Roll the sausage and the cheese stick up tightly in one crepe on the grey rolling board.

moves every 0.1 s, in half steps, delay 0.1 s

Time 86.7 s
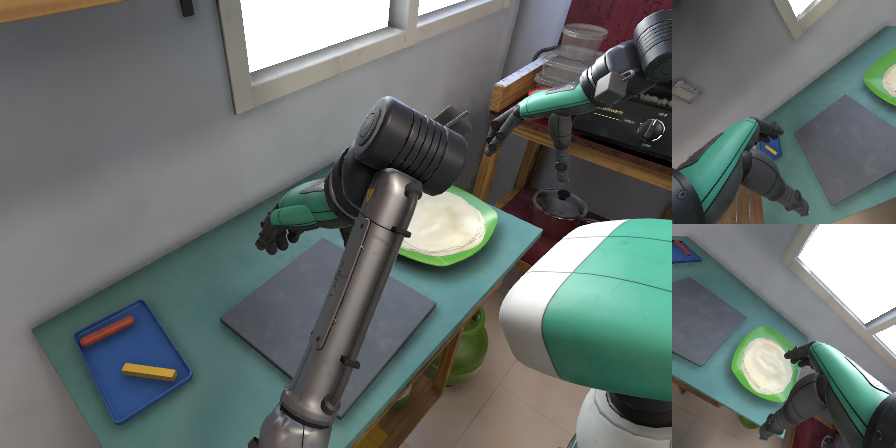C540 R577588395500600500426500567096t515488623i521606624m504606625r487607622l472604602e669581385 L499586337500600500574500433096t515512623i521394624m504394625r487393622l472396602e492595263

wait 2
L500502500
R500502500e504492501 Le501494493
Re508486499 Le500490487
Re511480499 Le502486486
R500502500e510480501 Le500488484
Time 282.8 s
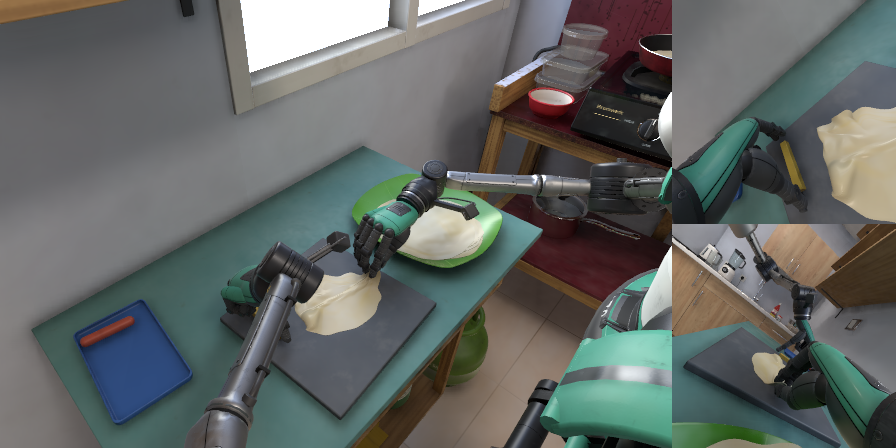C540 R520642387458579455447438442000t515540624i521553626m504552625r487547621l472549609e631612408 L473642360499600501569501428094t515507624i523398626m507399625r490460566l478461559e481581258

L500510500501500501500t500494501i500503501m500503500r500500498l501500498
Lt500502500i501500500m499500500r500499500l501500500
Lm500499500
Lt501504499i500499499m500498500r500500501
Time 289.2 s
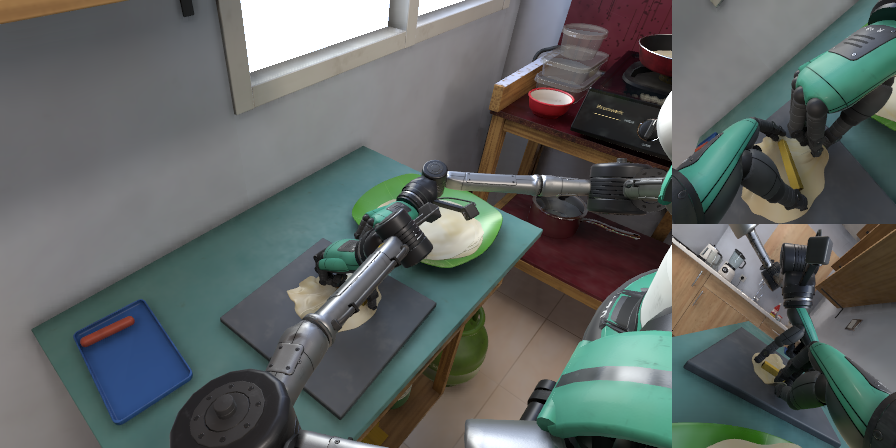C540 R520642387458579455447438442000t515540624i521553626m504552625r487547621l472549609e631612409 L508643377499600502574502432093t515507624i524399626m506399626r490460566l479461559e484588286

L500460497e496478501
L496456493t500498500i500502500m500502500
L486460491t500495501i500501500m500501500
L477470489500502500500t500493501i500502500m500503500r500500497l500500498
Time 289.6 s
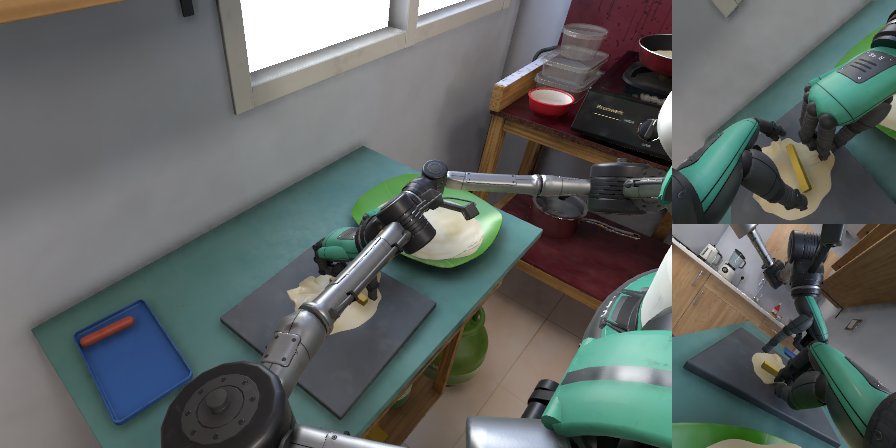C540 R520642387458579455447438442000t515540624i521553626m504552625r487547621l472549609e631612409 L507635377498600502574502433092t516507624i524400626m506399625r490460566l479461559e483584285

L460478485500504500500t499497500i500503500m500504500r499500500l500500501
L449480481500504500500t499498500i500501500m500501500r500499500l500500501
L436480479500504500500t500501500i500501500m500501500r500500501
L428480479500504500500t500497500i500504500m500505500e493480450
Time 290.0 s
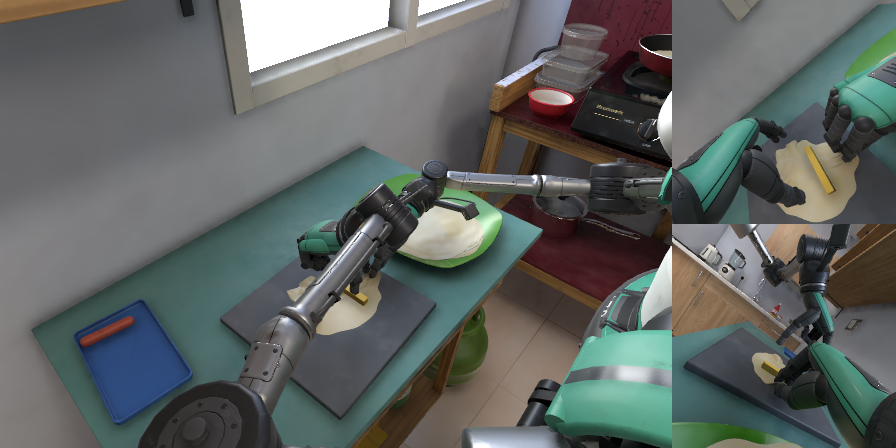C540 R520642387458579455447438442000t515540624i521553626m504552625r487547621l472549609e631612409 L499630374498600502572502431083t515501625i524403626m506403625r490460566l479461559e481582278

L421482477501504501500i500504500m500505500
L414486475501504501500i500503500m500505500
L409492473t500498500i500503500m500505500
L408494475500502500500t500498500i500503500m500505500
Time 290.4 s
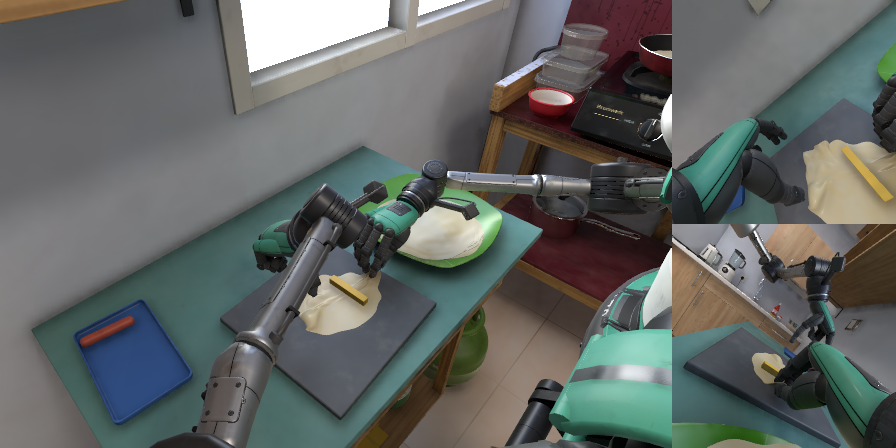C540 R520642387458579455447438442000t515540624i521553626m504552625r487547621l472549609e631611408 L485627370498600502570503429076t515499625i524407626m506407625r490460566l479461560e480578267

L412494474501504501500t500498500i500503500m500504500
L418494474501504501500t500498500i500503500m500505500e502488466
L422496476501504501500t500498500i500503500
L426500480501504501500t500495500i500503500m500505500
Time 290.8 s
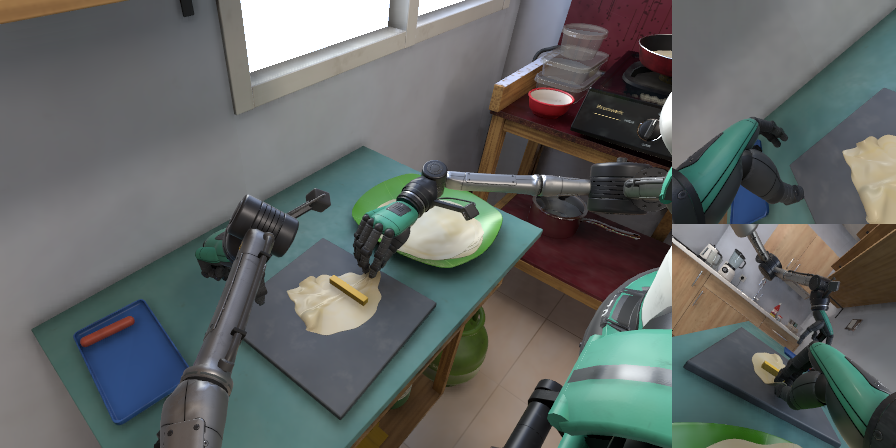C540 R520642387458579455447438442000t515540624i521553626m504552625r487547621l472549609e631611408 L465625364498600502568503427070t515496625i524410626m506413625r490460566l479461560e480577259

L429504483501504501500t500497500i500504500
L429504486501504501500t500496500m500504500
L429504486501504501500i500504500
L429506486501504501500t500495500i500504500m500504500
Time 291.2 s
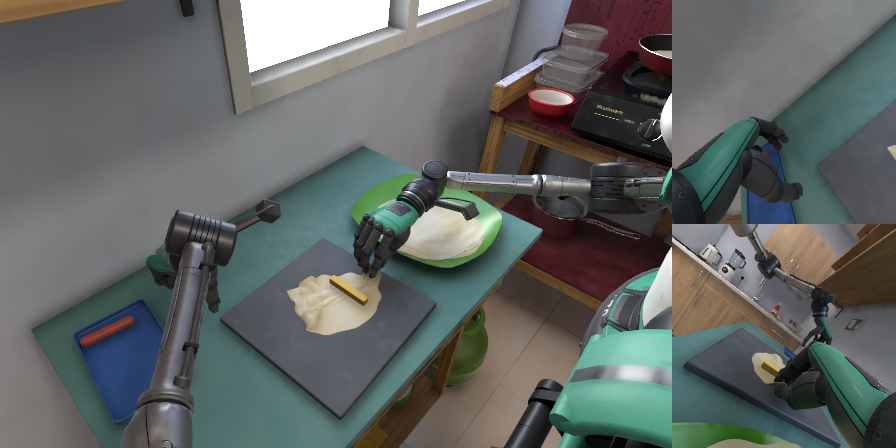C540 R520642387458579455447439442000t515540624i521553626m504552625r487547621l472549609e631611408 L449626360497600503566504425061t515493625i524415626m506418626r490460566l479461560e480576257

L429510486501504501500t500497500i500504500
L427512487501504501500t500495500i500504500m500504500
L427514490503504503500i500505500
L428516492503504503500t500497500i500505500m501504500
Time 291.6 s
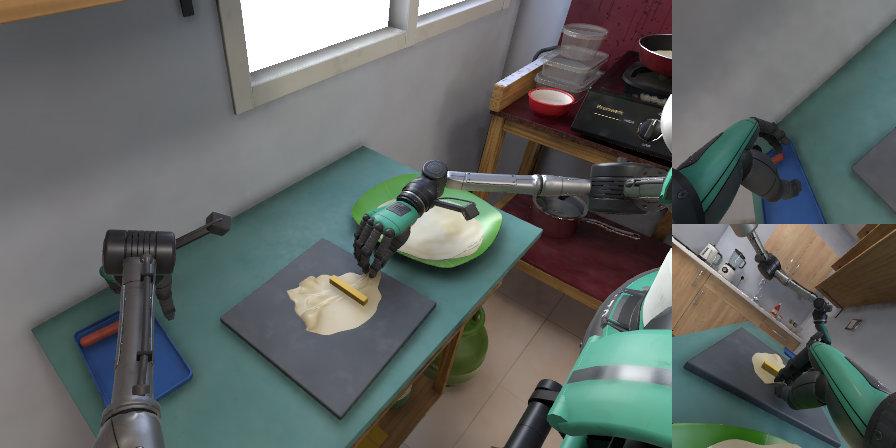C540 R520642387458579455447439442000t515540624i521553626m504552625r487547621l472549609e631611408 L431628357497600504563505423051t515488625i524420626m506423626r490460566l479461560e480578259

L432518493t500496500i500505500
L442518495501502501500t500495500i500504500m500503500e498504531
L455514497501502501500t500495500
L468510497501502501500t500497499i500503499m500502499
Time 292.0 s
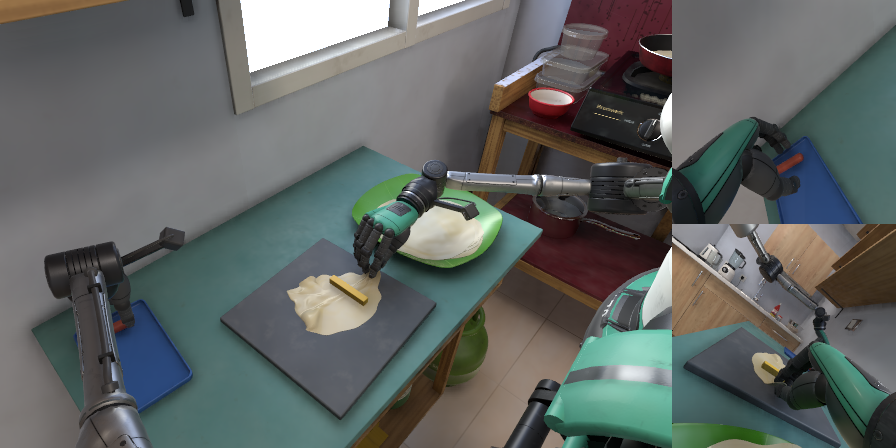C540 R520642387458579455447439442000t515540624i521553626m504552625r487547621l472549609e631611408 L417632356497600505561506421041t515483625i524427626m507427626r490460566l479461560e480579265

L483504499t500497500i500501500m500500499
Lm500499500
Lt500499500
L501500499
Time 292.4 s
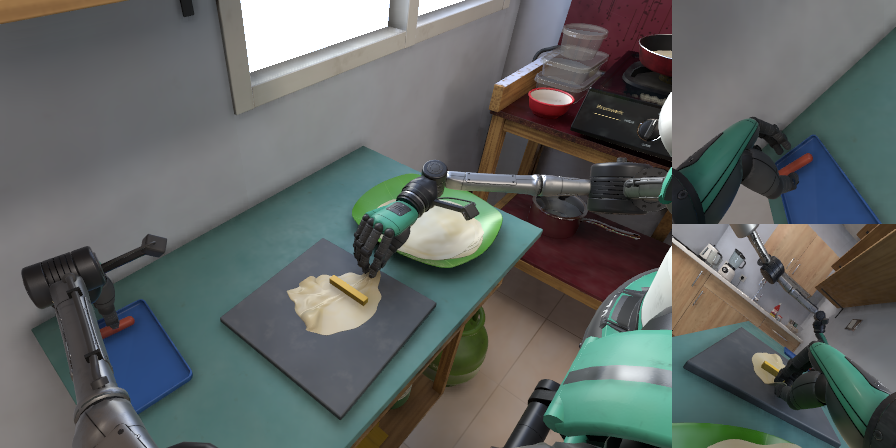C540 R520642387458579455447439442000t515540624i521553626m504552625r487547621l472549609e631611408 L412633356496600506560507420035t515479625i524428625m506428625r490460566l479461560e480580268

Lm500501500
L496504498
L493508498499500499500t500498500i500502500m500502500
L489512499496500498500t500495499i500503499l500500499
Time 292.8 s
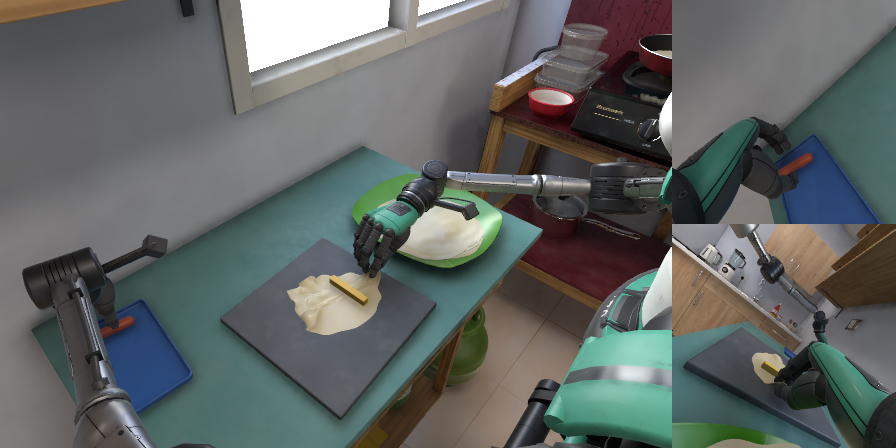C540 R520642387458579455447439442000t515540624i521553626m504552625r487547621l472549609e631611408 L412634356496600506560507421035t515478624i524428626m506428625r490460566l479461560e480580268

L486516499495500497500t500498500i500503500m500502500l501500500
L487520501496500496500t500498500i500502500
L489524499495500497500t500496499i500503499m500502499r500499498l500500498
L493524498496500498500t499500500i500501500m500501500r500500501l500500501
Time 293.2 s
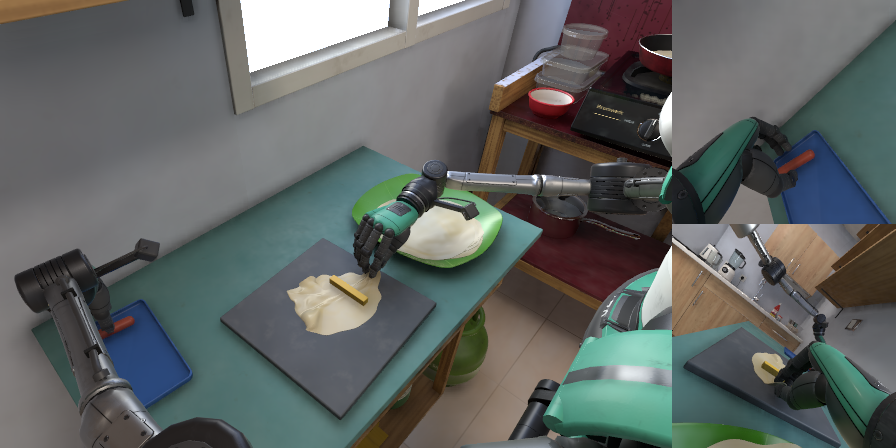C540 R520642387458579455447439442000t515540624i521553626m504552625r487547621l472549609e631611408 L410637356499600503560503420029t515475624i524431626m506431625r490460566l479461559e481581273

L497524500t500496500i500502500m500502500r500500499l500500499
L500524500499500499500t500501501i500499501m500501501r500500501l500500501
L500524500i500499500
L500518500
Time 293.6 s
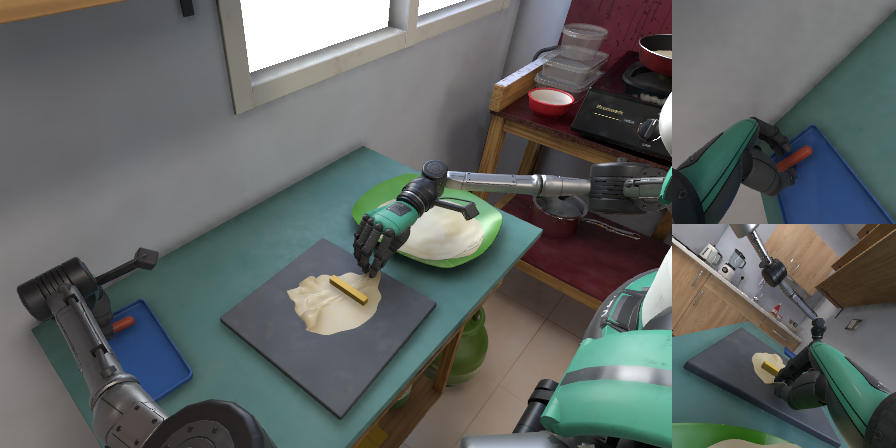C540 R520642387458579455447439442000t515540624i521553626m504552625r487547621l472549609e631611408 L409643355500600500560500420024t515472624i524433625m506432625r490460565l479461559e481583277

L500512500
hold
hold
hold
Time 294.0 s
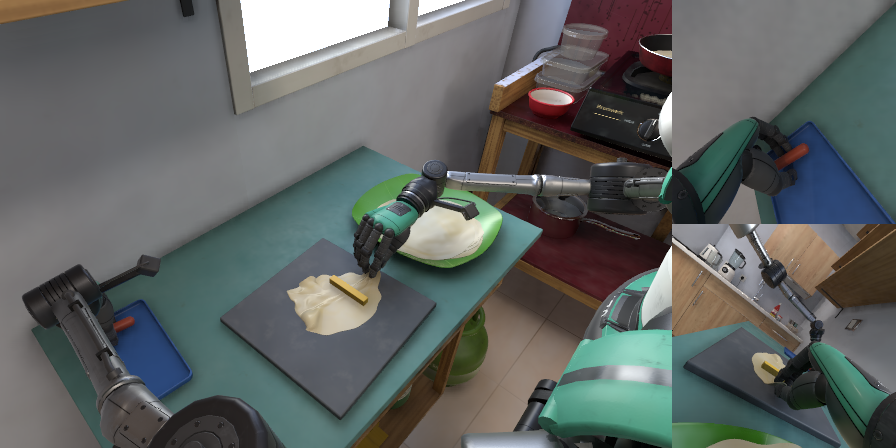C540 R520642387458579455447439442000t515540624i521553626m504552625r487547621l472549609e631611408 L409646355500600500560500420026t515474625i524432625m506432626r490460566l478461559e482585279

L501500501i500501500
L501502501m500501500
Lt500499500
L501504501
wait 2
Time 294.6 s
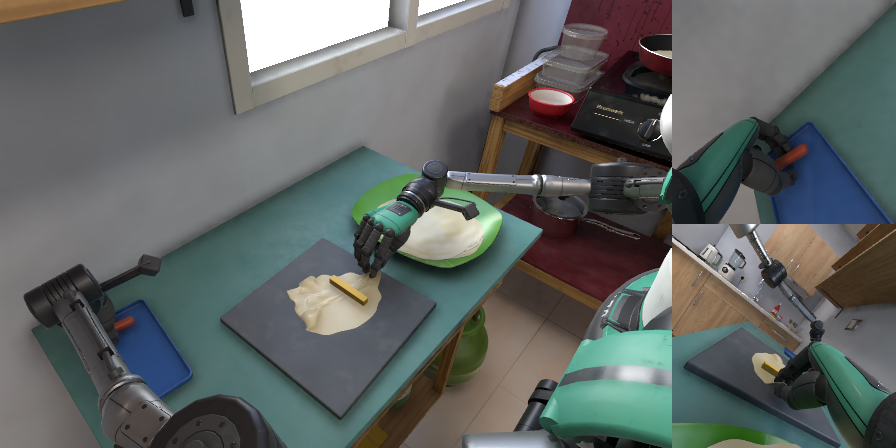C540 R520642387458579455447438442000t515540624i521553626m504552625r487547621l472549609e631611408 L409646356500600500560500420025t515474625i524433625m506433626r490460566l478461559e482585279

hold
Lt501494500i500505500m500506500
hold
Lt501493500i500505500m500506500
Lt500493499i500505500m500506499
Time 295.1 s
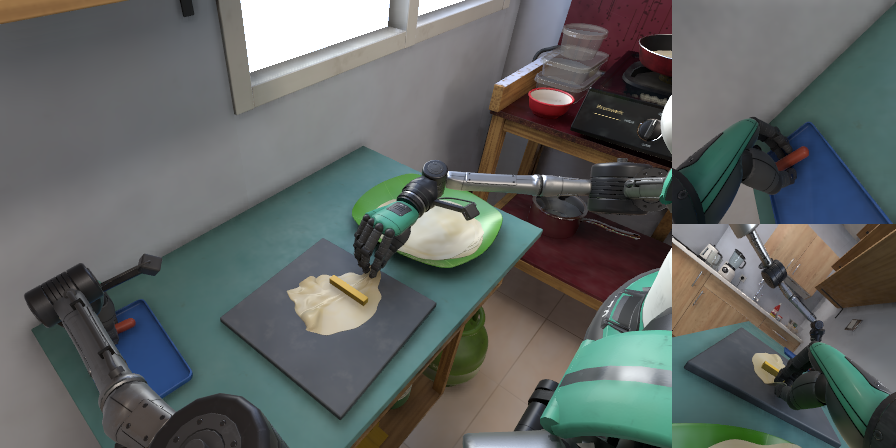C540 R520642387458579455447438442000t515540624i521553626m504552625r487547621l472549609e631611408 L409646356500600500560500420019t515471625i524437625m506438626r490460566l478461559e482585279

Lt500495499i500505500m500501499
Lt500497499i500501500m500501499
Lt501493498i499501499m500503499r500500499l500500499
L499502499t501491498i499502499m500505499r500500497l501500497
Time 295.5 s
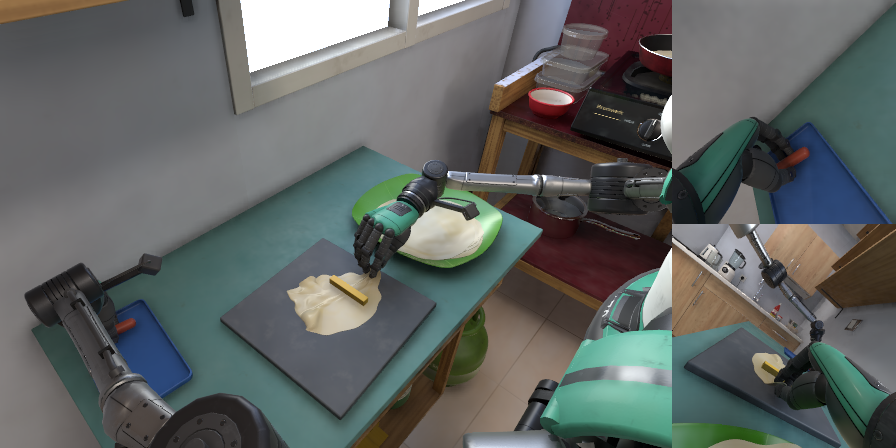C540 R520642387458579455447438442000t515540624i521553626m504552625r487547621l472549609e631611408 L409646356500600500560500420015t515470625i524440626m506439625r490460566l478461559e482585279

L500498500m500504499
L500490500r500500497l501499497
L501482501t501493498i500503499r500500497
L504478502
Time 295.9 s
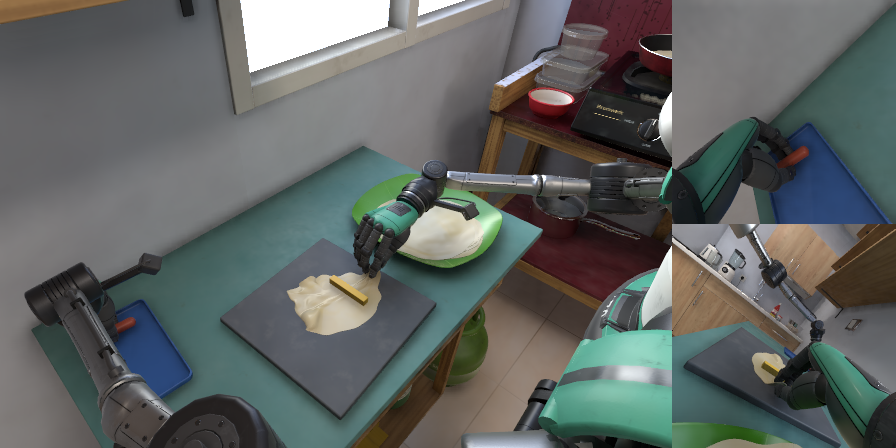C540 R520642387458579455447438442000t515540624i521553626m504552625r487547621l472549609e631612408 L409645356500600500560500420013t515468625i524439626m507440626r490460563l479461556e482584279

L506478500500504500500t500493498r500499498l500499498
L509478498500506500500
L512480495
L512484495500504500500
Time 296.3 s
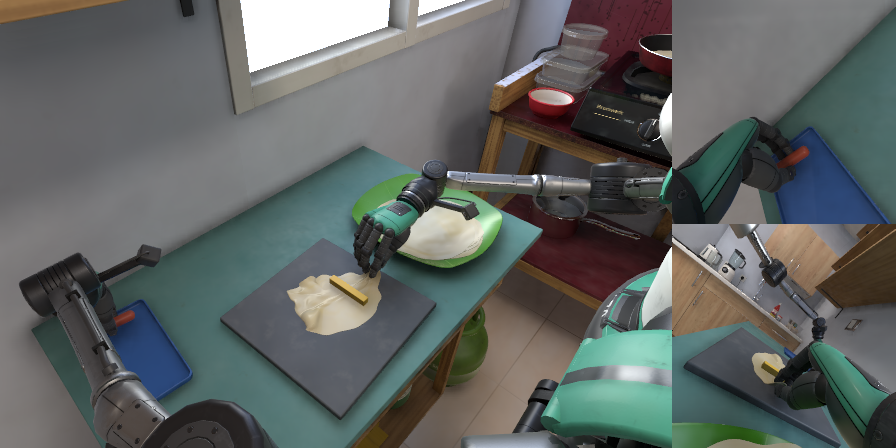C540 R520642387458579455447438442000t515540624i521553626m504552625r487547621l472549609e631611408 L410641356500600500558500419013t515468625i524440625m507440626r490459560l479459554e481583276

L510490496
L509492498
hold
hold
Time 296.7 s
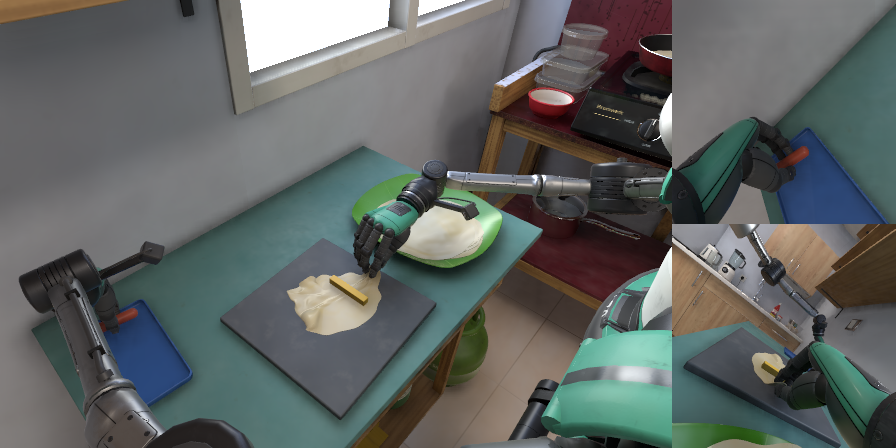C540 R520642387458579455447438442000t515540624i521553626m504552625r487547621l472549609e631611408 L412638355500600500557500418013t515468625i524440625m507440626r490459560l479459554e481582273

L500500500
hold
L507498502500504500500e498494494
L517496504501508501500
L528494507504512502500
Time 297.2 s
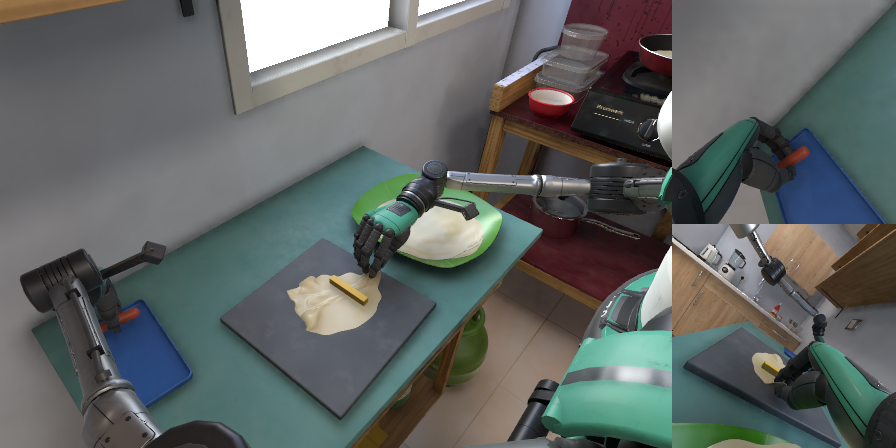C540 R520642387459579455447438442000t515540624i521553626m504552625r487547621l472549609e631612409 L413638355500600500555500417013t515468625i524440625m507440626r490459560l479459554e480581272

L541492509506518500500
L550490509506524500500
L559488509506526500500
L563490511506528500500
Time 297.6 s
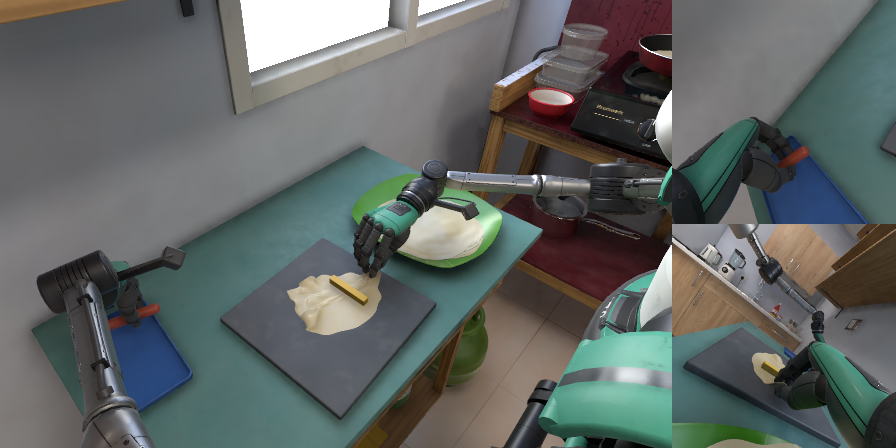C540 R520642387458579455447438442000t515540624i521553626m504552625r487547621l472549609e631612409 L422636358499600504543504410013t515468625i524440625m507440626r490459560l479459554e480582266

L566492511507528502500
L565492509507528502500
L565494509506530500500
L564494512506530500500e502498485
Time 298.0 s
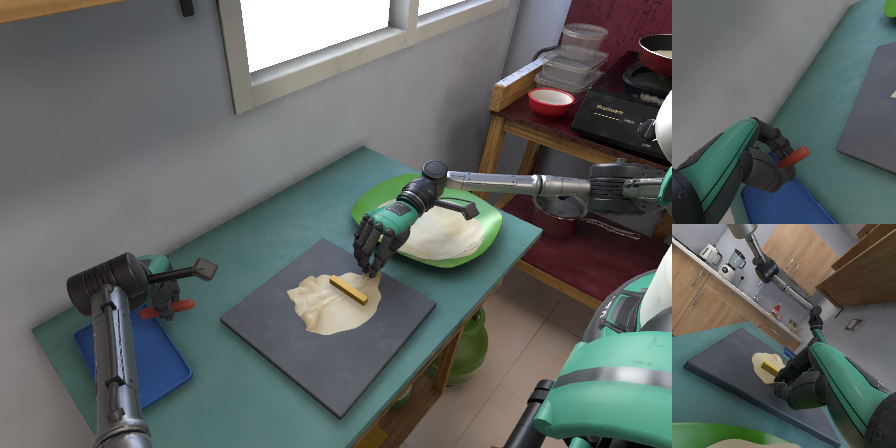C540 R520642387458579455447438442000t515540624i521553626m504552625r487547621l472549609e631612409 L436635360499600509523509403013t515468625i524440625m507440626r490459560l479459554e481583259

L563494514507528502500
L563494514508528501500
L563498511507528499500
L562498509506528498500
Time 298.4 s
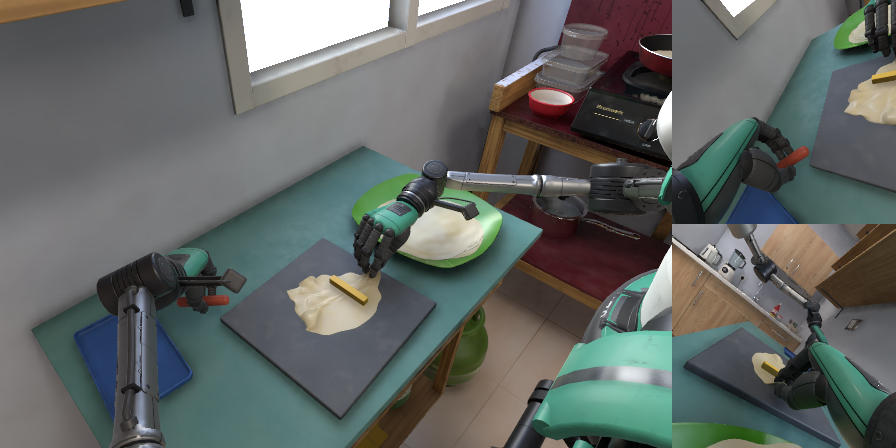C540 R520642387458579455447438442000t515540624i521553626m504552625r487547621l472549609e631612409 L450634363500599514501514401013t515468625i524440625m507440626r490459560l479459554e481583256

L562500506507528496500
L563500505509530498500
L565500504509528498500m499505498r500499499
L566500505507528496500
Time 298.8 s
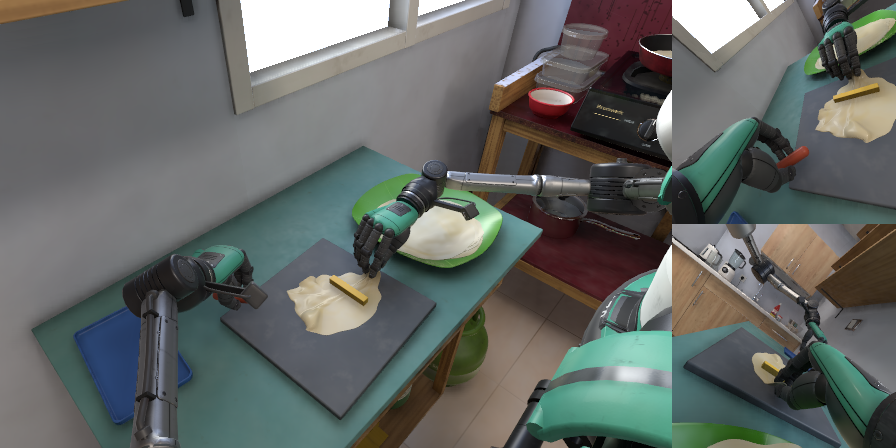C540 R520642387458579455447438442000t515540624i521553626m504552625r487547621l472549609e631612409 L464633364505598519480520404013t515468625i524440625m507440626r490459560l479459554e482586254

L565500507507528496500
L565500507507528496500
L563500508507528496500
L562500509507528496500e501508513
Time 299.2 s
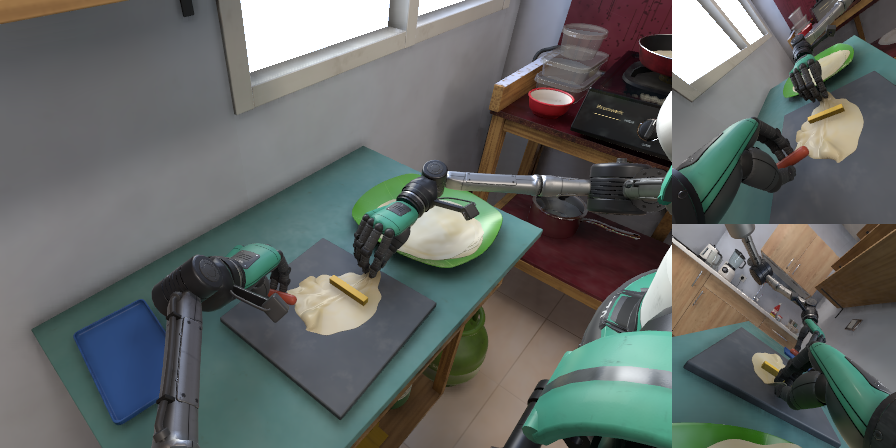C540 R520642387458579455447438442000t515540624i521553626m504552625r487547621l472549609e631612409 L478634366511597523462526411013t515468625i524440625m506440626r490458559l479459554e483589254

L562502512509528498500
L561504515507526496500
L561508518504524496500
L558514520504522496500
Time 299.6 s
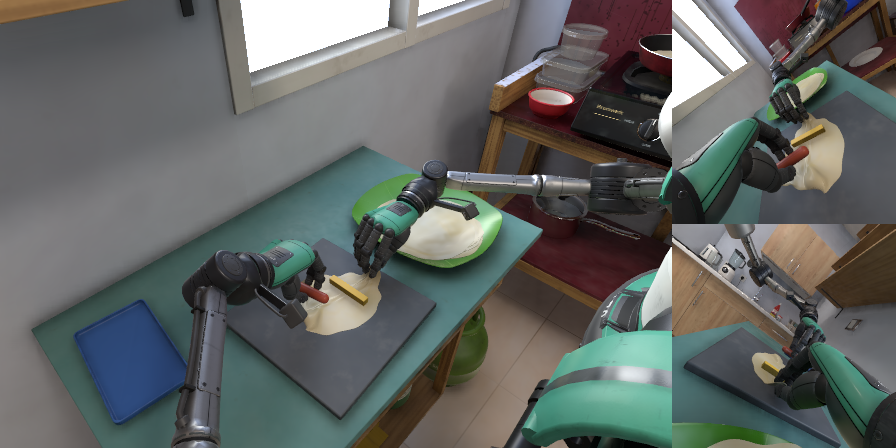C540 R520642387458579455447439442000t515540624i521553626m504552625r487547621l472549609e631612409 L492634369518595525445531422013t515468625i524440625m506440626r490458559l479459554e483591257

L554518522503518497500
L544518520503514497500
L533518519501510499500
L520512514501506499500
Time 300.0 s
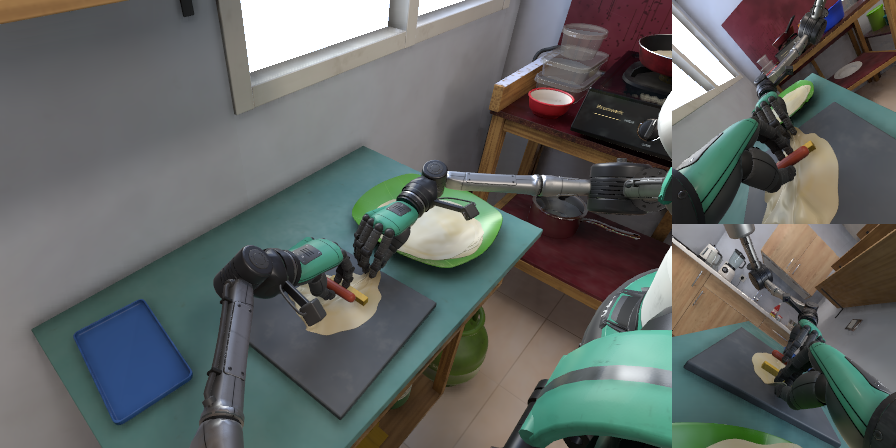C540 R520642387458579455447438442000t515540624i521553626m504552625r487547621l472549609e631612409 L503638373523594525437534431013t515468625i524440625m506440626r490458559l479459554e484596264

hold
hold
hold
hold
L501504499
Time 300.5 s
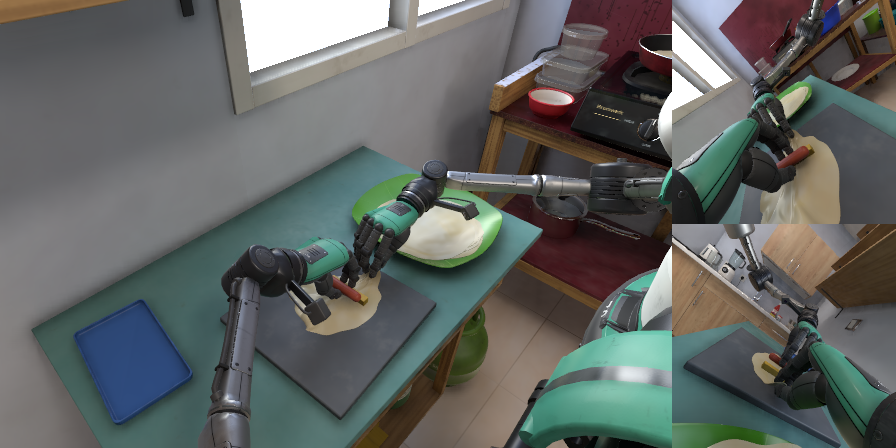C540 R520642387458579455447439442000t515540624i521553626m504552625r487547621l472549609e631612409 L504639375524594525436535432013t515468625i524440625m506440626r490458559l479459554e485597266

L501506499
L501508499
L501508499
L503508497e499496499
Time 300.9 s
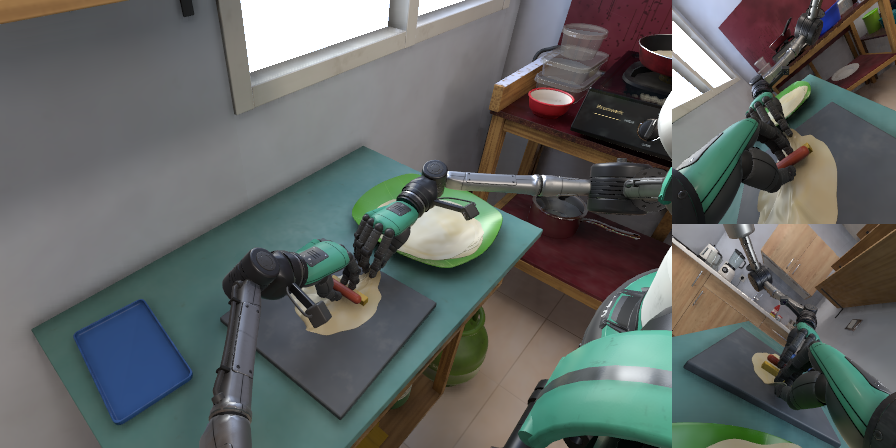C540 R520642387458579455447438442000t515540624i521553626m504552625r487547621l472549609e631612409 L505641374524594525436535432013t515468625i524440625m506440626r490458559l479459554e485598266

L501506499
hold
hold
hold
Lt500497499i500502499m500502499
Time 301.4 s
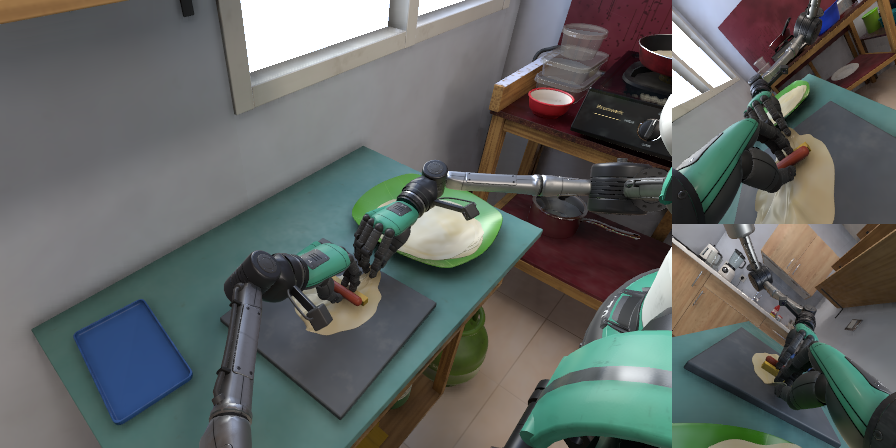C540 R520642387458579455447438442000t515540624i521553626m504552625r487547621l472549609e631612408 L505641374524594525436535432013t515468625i524440625m506441625r490458559l479459554e485597266

Lt500499500i500500501m500500501
Lt500501500i500499500m500499500
Lt500501500i500498500m500498500
Lt500502500i500497500m500497500
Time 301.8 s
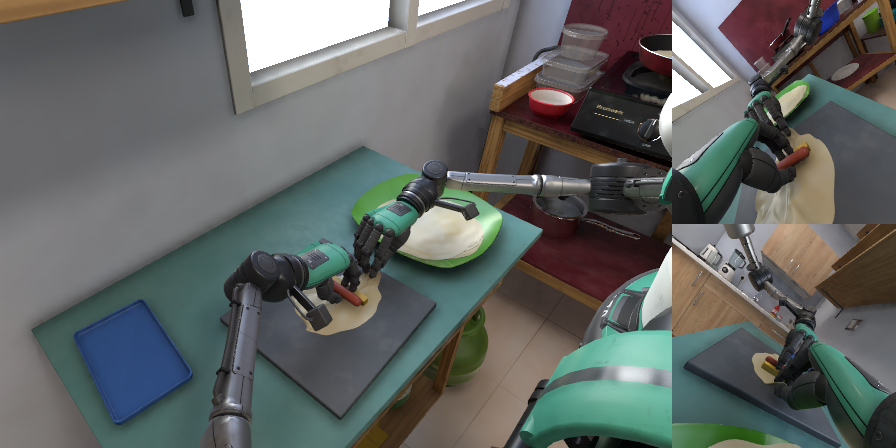C540 R520642387458579455447438442000t515540624i521553626m504552625r487547621l472549609e631612408 L505641374524594525436535432015t515470625i524439626m506440626r490458559l479459554e485597265

Lt500502500i500497500m500497500
Lt500503500i500497500m500495501
Lm500496500
hold
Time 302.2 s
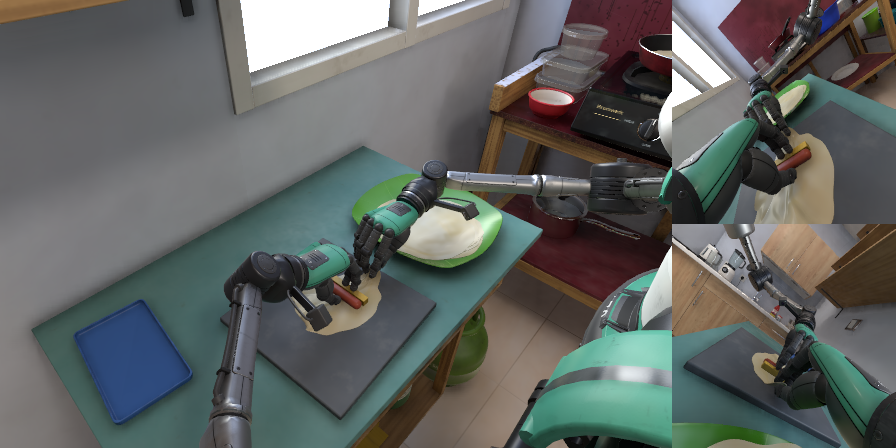C540 R520642387458579455447438442000t515540624i521553626m504552625r487547621l472549609e631612409 L505642374524594525436535432021t515472625i524436626m506436625r490458559l479459554e485597266

Lr500500501l500500501
Lt500499500r500500502l500502503
Lr499500503
Lm500501500r499500503l501502503
Ll500500502
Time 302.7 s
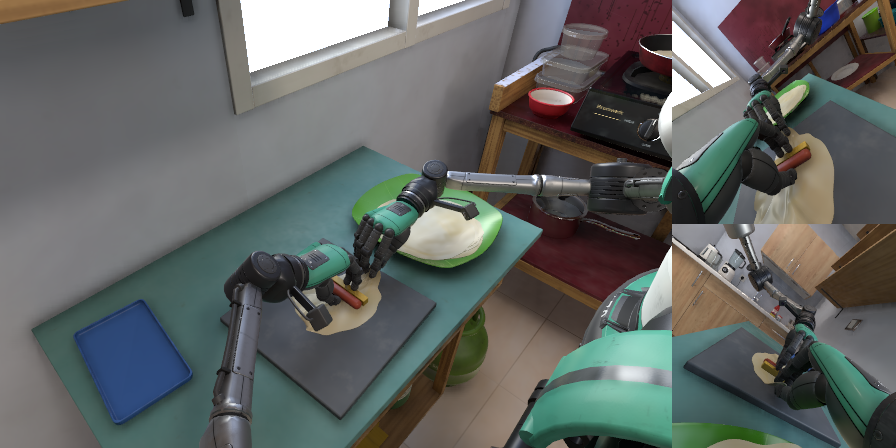C540 R520642387458579455447438442000t515540624i521553626m504552625r487547621l472549609e631612408 L505642374524594525436535432024t515473625i524435626m506434625r490458561l478461556e485597266

Lr500500502l500500502
L501494499t500501500i500499500m500499500r500500502
L500482497l501500501
L495472494t500502500i500497500m500497500r500501501
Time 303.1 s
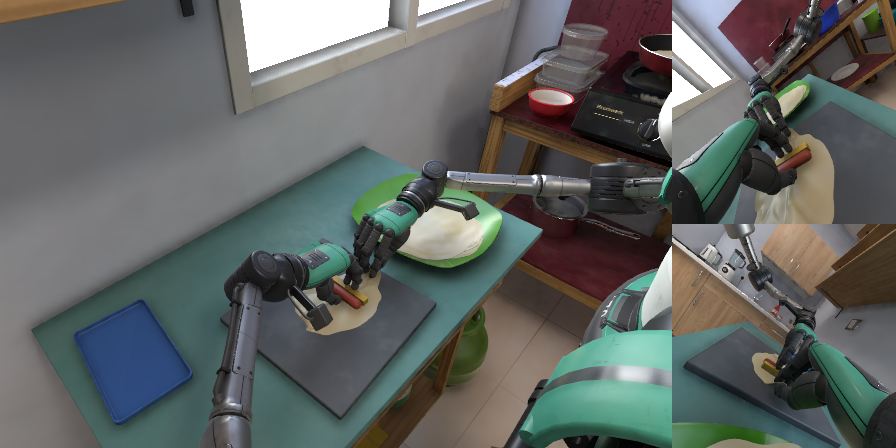C540 R520642387458579455447438442000t515540624i521553626m504552625r487547621l472549609e631612408 L505641374524594525436535432024t515473625i524434626m506434625r490458564l478461559e485597265

L488466489503500500500r500501501
L477466477504498496500t500502500m500498500
L462472464507498493500r500501501
L455480455509498492500t500502500i499499500m500499500
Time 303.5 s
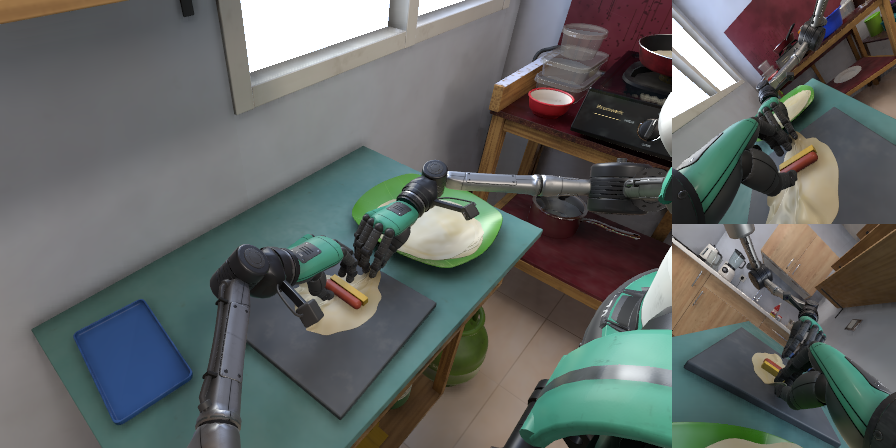C540 R520642387458579455447438442000t515540624i521553626m504552625r487547621l472549609e631612408 L502635372525593527437536432028t515475625i524432626m506431625r490459565l479461559e484595262

L452488449507498493500
L452492449506500495500i500499500e504490462
L453496450505500493500
L455498452503500495500
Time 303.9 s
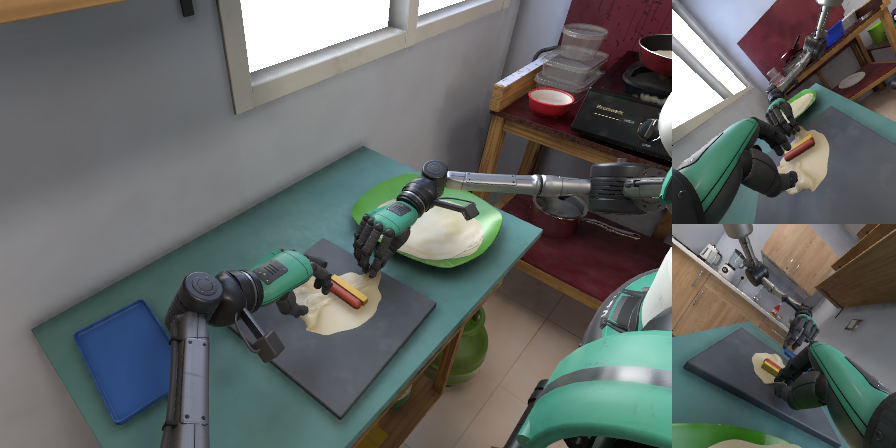C540 R520642387458579455447438442000t515540624i521553626m504552625r487547621l472549609e631612408 L491631360529590533439544434031t514476625i524430626m506430625r490460566l479461559e485594253

L457500452504500496500
L457500455504500496500
L463500458504500496500
L468498464503502497500
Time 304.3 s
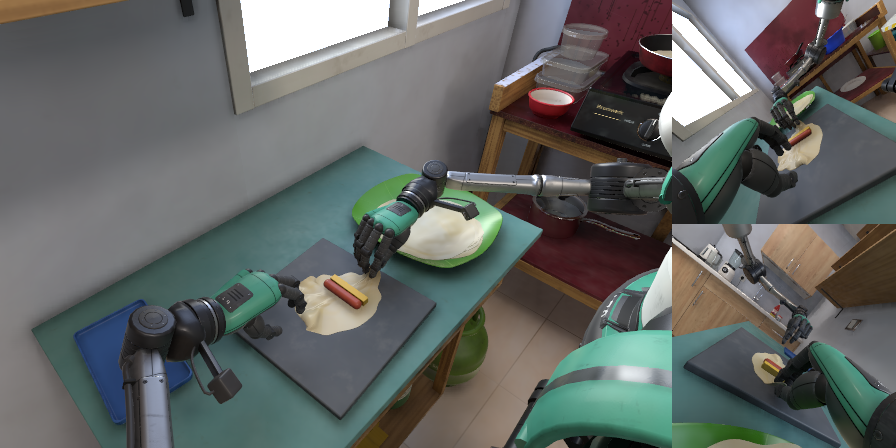C540 R520642387458579455447438442000t515540624i521553626m504552625r487547621l472549609e631612408 L481631350532587536441548435031t514476625i524430626m506430625r490460566l479461559e486593246

L476500473500502497500
L485500484500500497500
hold
hold
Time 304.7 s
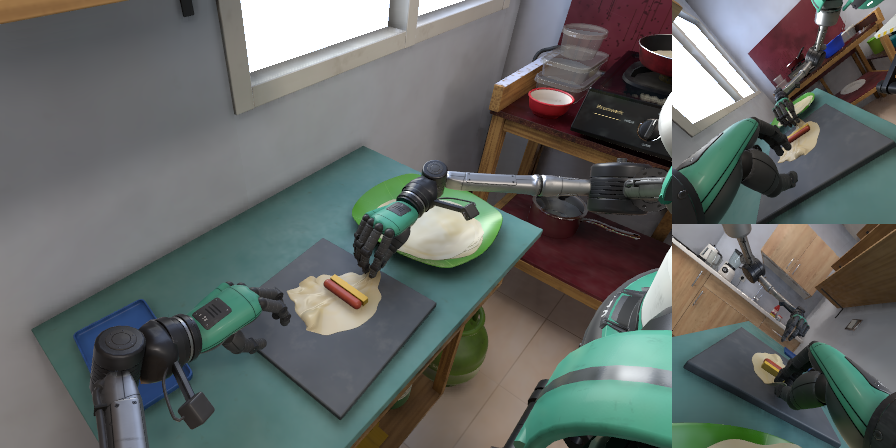C540 R520642387458579455447438442000t515540624i521553626m504552625r487547621l472549609e631612408 L477631346534586537442550436031t514476625i524430626m506430625r490460566l479461559e487593244

hold
R499498499503500497500
R497494497506500495500
R496490496509500492500
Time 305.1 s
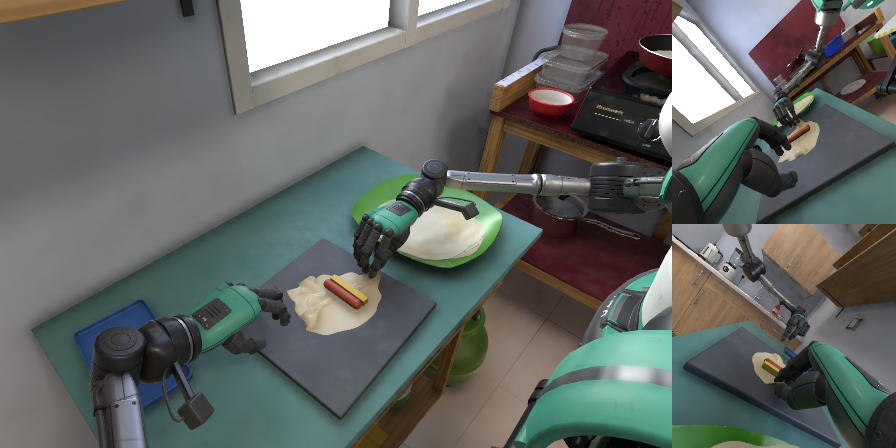C540 R519642387459580456446440441000t515540624i521553626m504552625r487547621l472549609e630611409 L477631345534586537442550436031t514476625i524430626m506430625r490460566l479461559e487593244

R495490494512500489500
R493488493515500487500
R493486493516500485500
R492486491516500485500
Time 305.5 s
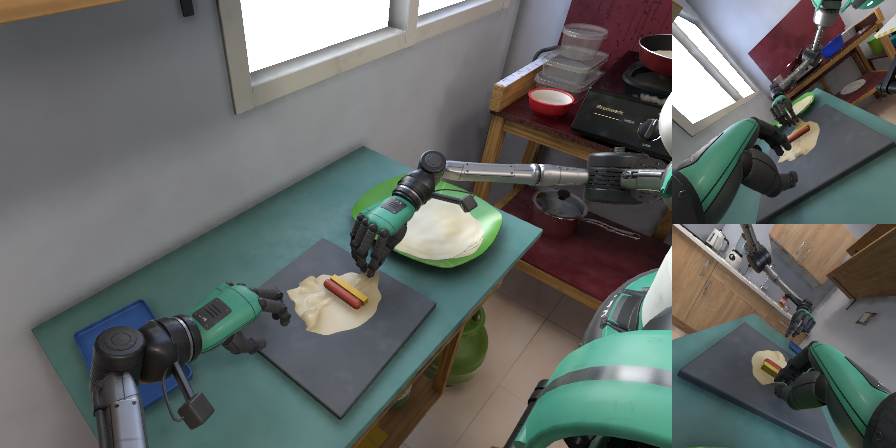C540 R518640386467587464441451436000t515540624i521553626m504552625r487547621l472549609e629608411 L477631345534586537442550436031t514476625i524430626m506430625r490460566l479461559e487593244

R491488490516500485500
R491488490518500484500
R491486490518500484500
R489488488518500487500
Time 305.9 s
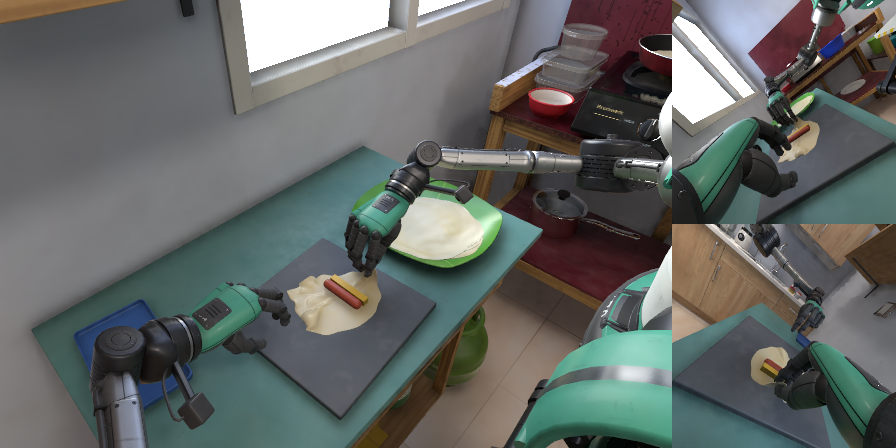C540 R517638384478594475437467430000t515540624i521553626m504552625r487547621l472549609e624603414 L477631345534586537442550436031t514476625i524430626m506430625r490460566l479461559e487593244

R491490487518500487500
R489490488516500485500
R489490488516500485500e463472506
R489492488518500484500
